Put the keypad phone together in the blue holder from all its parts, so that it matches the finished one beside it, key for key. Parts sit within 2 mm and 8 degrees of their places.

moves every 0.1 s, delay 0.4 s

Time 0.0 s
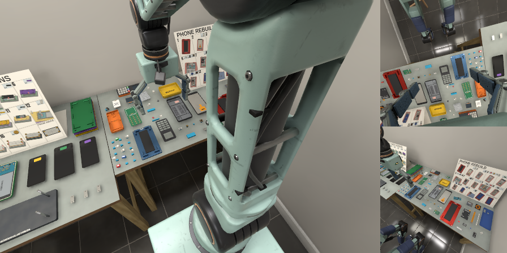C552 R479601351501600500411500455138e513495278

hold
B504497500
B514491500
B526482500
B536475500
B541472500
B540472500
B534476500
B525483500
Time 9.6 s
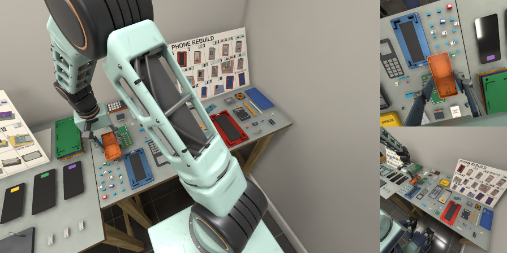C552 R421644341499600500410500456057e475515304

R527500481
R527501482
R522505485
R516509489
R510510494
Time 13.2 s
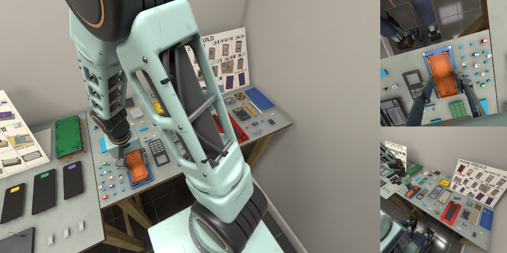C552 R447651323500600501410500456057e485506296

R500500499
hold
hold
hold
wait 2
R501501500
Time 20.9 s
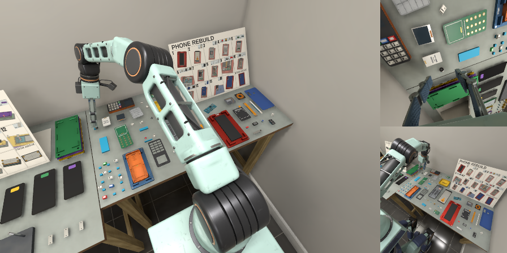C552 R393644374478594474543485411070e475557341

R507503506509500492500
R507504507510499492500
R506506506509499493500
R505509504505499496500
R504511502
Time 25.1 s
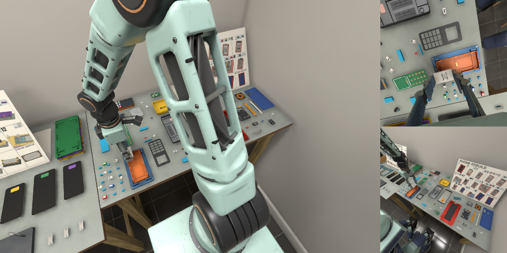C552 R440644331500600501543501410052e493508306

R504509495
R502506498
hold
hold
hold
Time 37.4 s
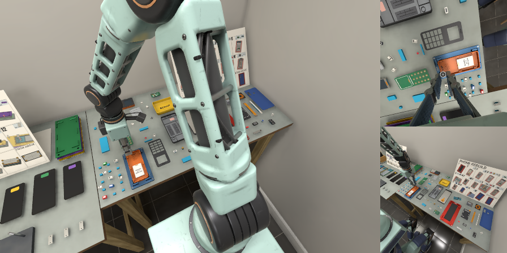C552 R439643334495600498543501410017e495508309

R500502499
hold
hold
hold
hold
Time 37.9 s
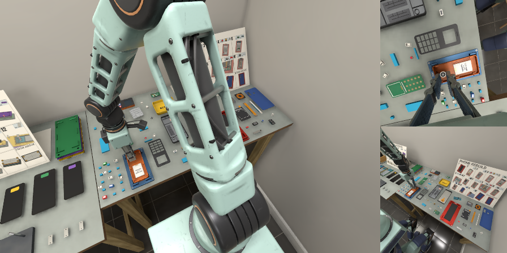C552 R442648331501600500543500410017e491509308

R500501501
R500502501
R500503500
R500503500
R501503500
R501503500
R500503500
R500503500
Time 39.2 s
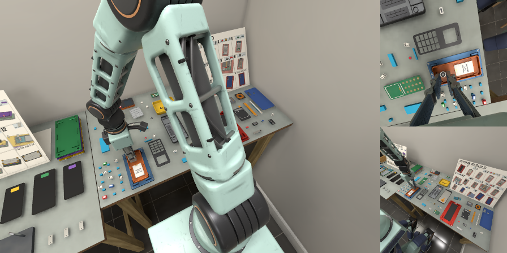C552 R442651331500600500543500410017e490511310

hold
hold
hold
hold
hold
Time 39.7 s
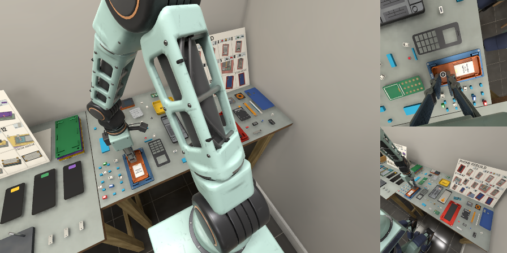C552 R442652331500600501543500410017e489511310

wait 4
R499500500
hold
hold
hold
R500500500500500500514
R500500500500500500503
hold
hold
hold
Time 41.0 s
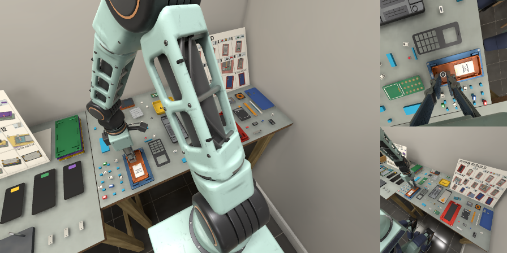C552 R442651331500600500543500410017e489511310

hold
R500497500
R500493500
R500488501
R499486503500501500503
R497490505500507500500
R495495507500513500507
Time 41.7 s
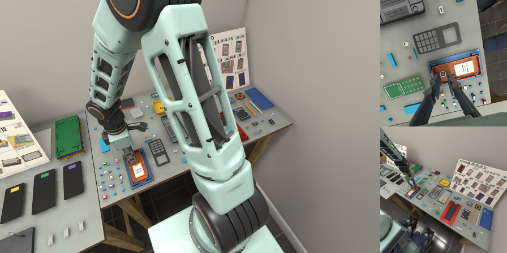C552 R442651331500600500543500410020e490511310

R494498510500517500500
R494500512500518500503
R493501512500518500500
R494501512500517500504
R493500512500517500500
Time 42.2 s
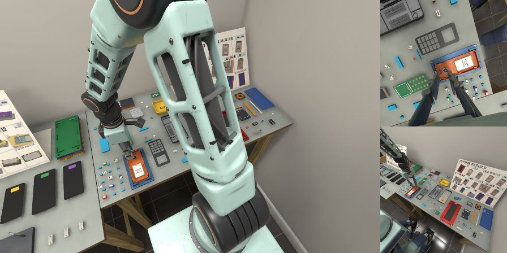C552 R441646334500600501531500405027e491509307

R493500512500517500504
R493500512500518500500
R494500511501518500504
R493500511501517500500
R493500512500517500503
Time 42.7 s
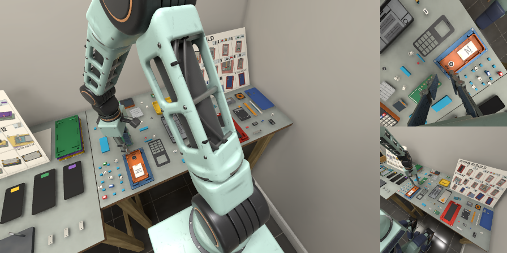C552 R437646339501600500501500400034e488511309

R493500512500518500500
R494501512500518500504
R493501512500517500500
R493500512501517501504
R494500512501518500500
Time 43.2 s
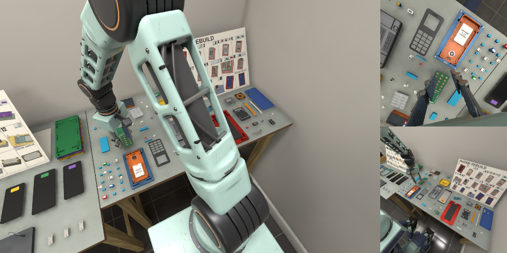C552 R433646346501600500466500406045e484514310

R494500511500517500504
R493500512500517500500
R493500512500518500503
R494501511500518500500
R494502510500516501500
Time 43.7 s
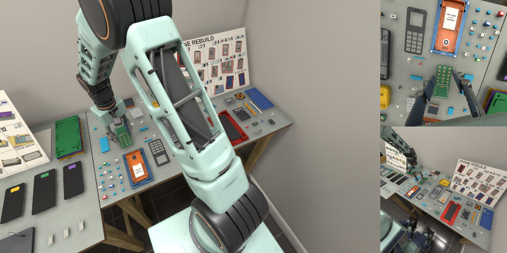C552 R429646353501600500437501423055e480516311

R496505509501513501500
R497510506501509500500
R497513504500505500500
R498514501500501500505
R500511500
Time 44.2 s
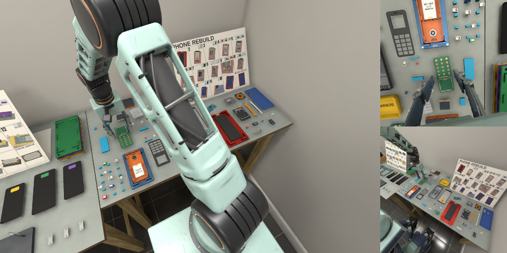C552 R426647359500600499416500446060e476520313

R500507500
R500503500500500500497
R500501500
R500500500
hold
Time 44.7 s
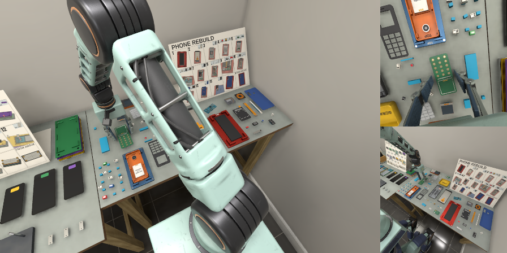C552 R425653360501600500412500452065e472524315

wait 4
R500501500
hold
R499501500
hold
hold
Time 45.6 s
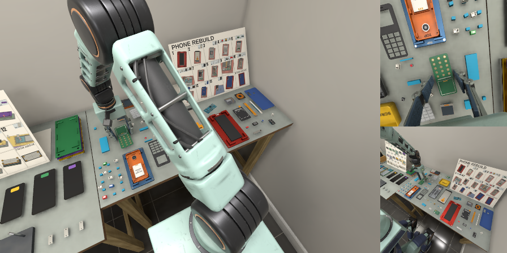C552 R425653360501600500412500452062e472524315

hold
R500500501500500500483
hold
hold
hold
hold
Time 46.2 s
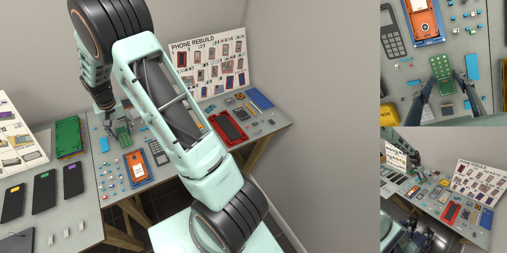C552 R425654360501600500412500452062e472525315

hold
R500495499500500500504
R500489499
R501482498
R502478497500500500500
R507481490
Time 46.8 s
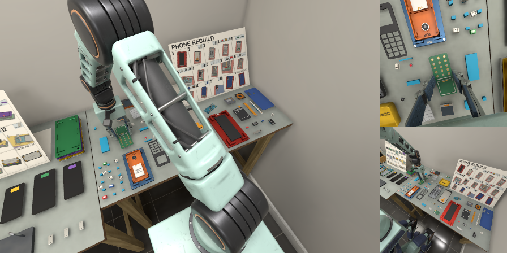C552 R425654360501600500412500452052e472525316

R512488481501501500500
R515495475
R516498473501501500500
R516499473501502501500
R517499472
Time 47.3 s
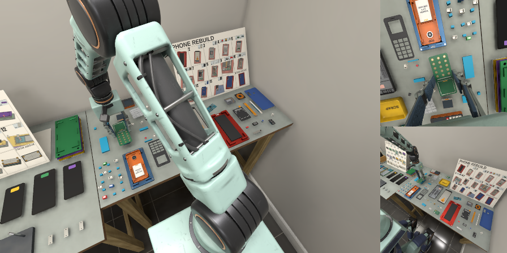C552 R427644357500600500412500452052e476519311

R517499472501501500500
R517499472501501500500
R517499472501502500500
R518500472
R517500471501501500500
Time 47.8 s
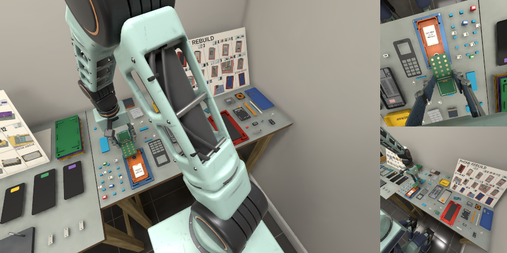C552 R435643344499600503411500454052e482510302

R516501472501501501500
R512505480
R507510488500501500500
R503512495
R501510499
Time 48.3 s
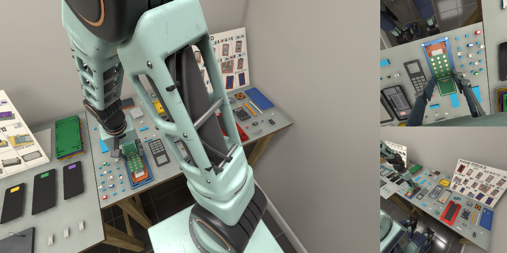C552 R445643327498600506410500456052e488503291

hold
R500501500
hold
hold
hold
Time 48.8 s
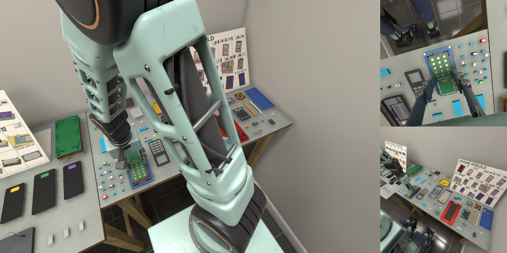C552 R448648322497600506410500457052e487503290

hold
R499501500
R499501500500499500500
R500501501
R500502501
R500502500
R500502500
R500502500
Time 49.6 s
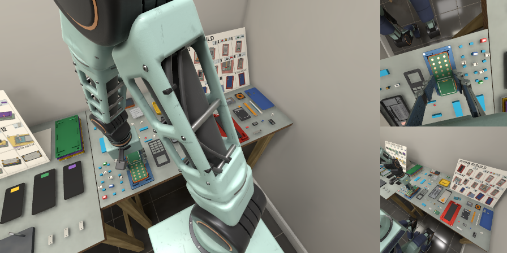C552 R448648322497600506410500457052e487504290

R500502500
R500500500
hold
hold
hold
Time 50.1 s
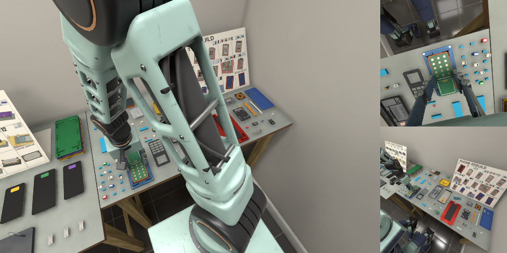C552 R448649323497600506410500457052e486504291

hold
hold
hold
hold
R500500499
hold
hold
hold
hold
R500500500500500500514
R500500500500500500506
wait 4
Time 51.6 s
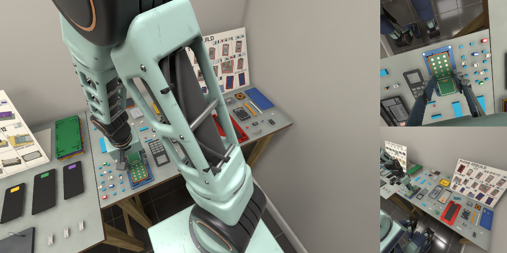C552 R448649322497600506410500457052e486504291

R500495500
R500489501
R497487507
R493489514499501500503
R488494524
R486499530499500499500
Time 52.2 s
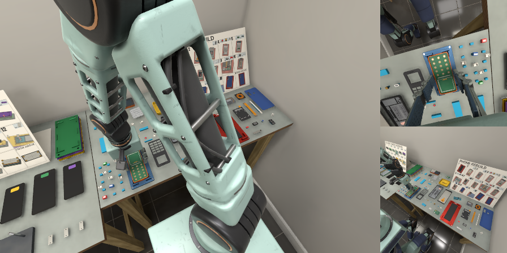C552 R448648322497600506410500457058e487504290

R484501532499500499495
R483501533
R484501532500501500500
R484501532500501500500
R484501532500501500500
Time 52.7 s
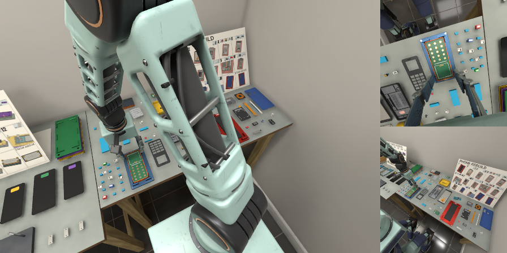C552 R443644332498600505410500457061e486505294

R484501532500501500500
R485501532499501500500
R484501532499501500497
R484501533
R484501533500501500496
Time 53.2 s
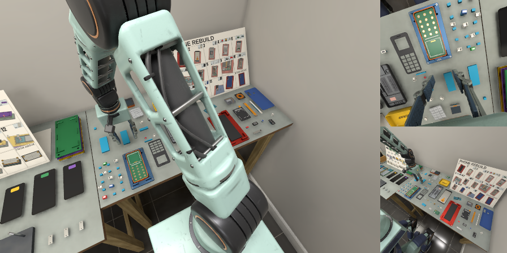C552 R433644351499600503409500459056e480512304

R484501532
R484502531500500500500
R485501532500500500500
R485501532500501500500
R485502531500501500500
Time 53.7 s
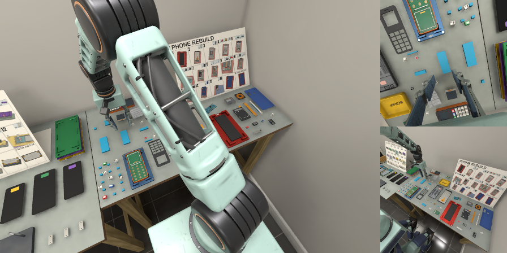C552 R425645369500600501408500460052e474522315

R486505528500501500503
R490512520
R495518511500500501497
R498516504
R499511502
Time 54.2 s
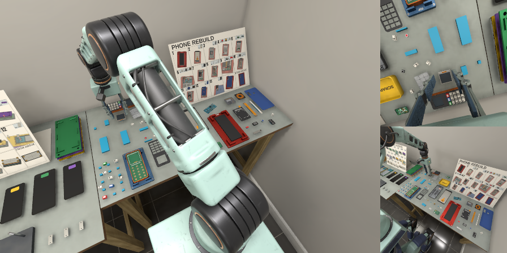C552 R416646385501600500408501461052e469536325

R499506500501500500500
hold
hold
hold
hold
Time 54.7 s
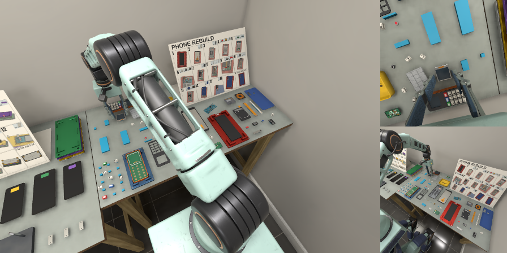C552 R414653390500600499408500461051e466546330

R500500500500500500483
hold
hold
hold
hold
hold
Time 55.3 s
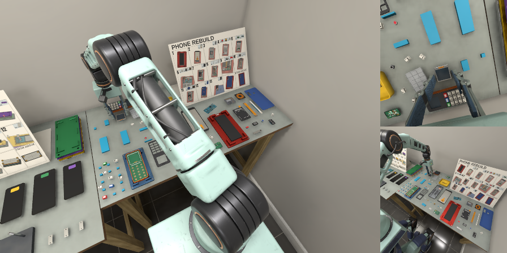C552 R414653390500600500408500461049e466546329

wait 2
R500495500
R501488499
R502480497
R503477494
R508482483
R514493471500499500500
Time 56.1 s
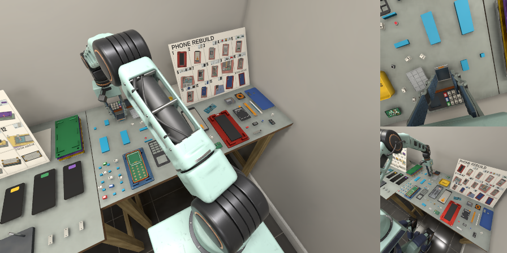C552 R414652390500600500408500461040e466546329

R517498466
R518499465500499500500
R518499465500499500500
R517499464500499500500
R517499465501499500500
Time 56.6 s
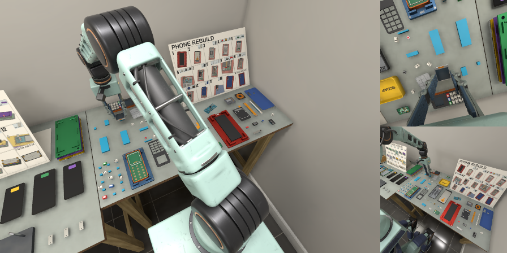C552 R419644381500600501408500461040e470534323

R517500465
R517500465500499500500
R517500464
R517500465500499500500
R517500465
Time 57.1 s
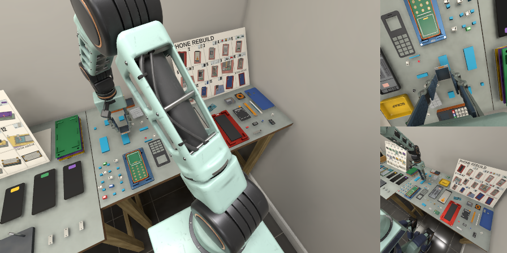C552 R429643362499600503409500459040e476519312

R517500465500499500500
R517500466500499500500
R513504474
R509509483500499499500
R504512491
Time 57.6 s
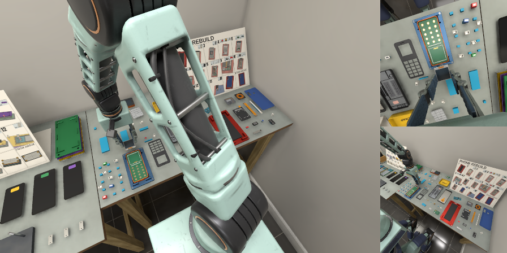C552 R438644343498600504409500458040e482509301

R501511497
R500507500
hold
hold
hold
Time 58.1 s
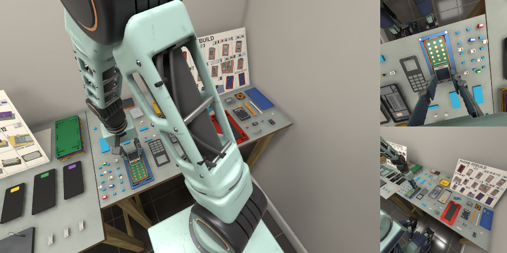C552 R443647332499600504410501456040e484506296

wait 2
R499500500
R499501500
R500502500
R500502500
R500502500
R500502500
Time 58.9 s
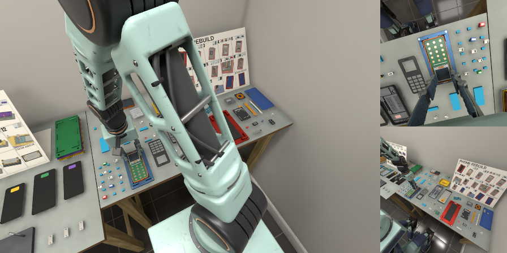C552 R443649332499600504410501456040e483507296

R500500500
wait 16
R501500499
hold
hold
hold
R500500500500500500514
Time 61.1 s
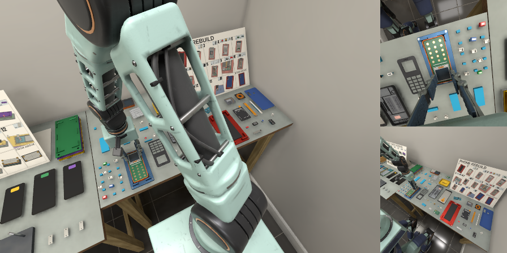C552 R443649332499600504410501456040e483507297

R500500500500500500507
hold
hold
hold
hold
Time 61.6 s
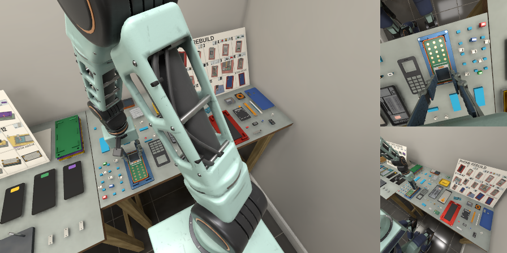C552 R443649332498600504410501456042e483507297

R500495500
R500489501
R498487507
R497489515500500500505
R496494525499499500500
R495499532499498500504
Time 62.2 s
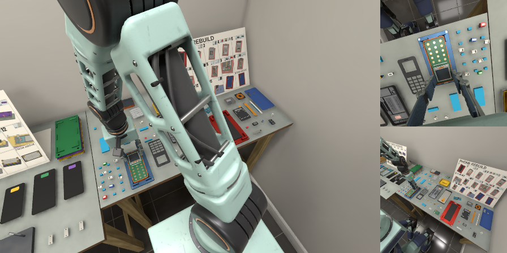C552 R443649332499600504410501456047e483507296

R494502536
R494501537500499499506
R494501536500498499500
R494501536500498500504
R494501535500499500500
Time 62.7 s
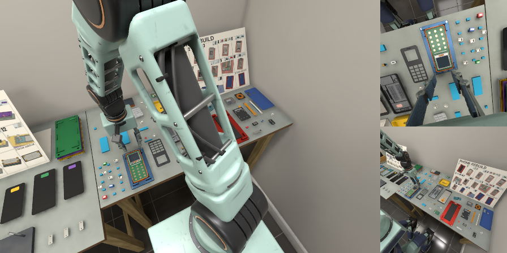C552 R441644342498600503411500455047e485508300

R493501535500499500500
R493502536500498500500
R494502536500498500503
R494502535500499500500
R494502535500499500500
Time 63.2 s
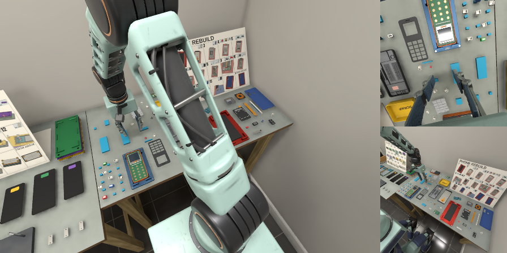C552 R438644359499600502412500453055e482515311

R493501536500498500500
R493501536500498500504
R494503535500499500500
R495506531500499500500
R496512521500499500500
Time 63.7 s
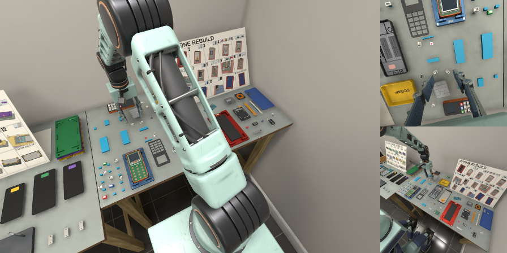C552 R434645381500600501413500450058e479526323

R498518511
R499517505
R499511502
R499505500
hold
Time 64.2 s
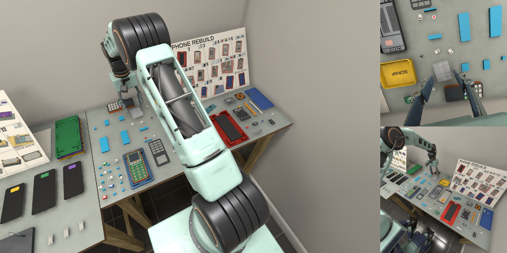C552 R431648397501600499415500448062e476540333

R500500500
hold
hold
hold
R500501500500500500484
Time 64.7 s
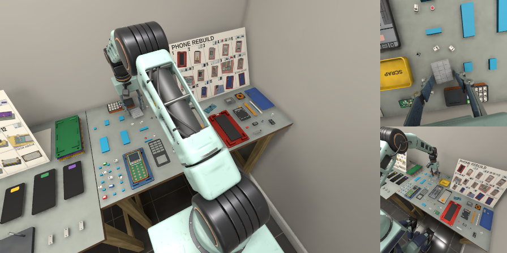C552 R431654399501600500415500448062e475543334

hold
hold
hold
hold
hold
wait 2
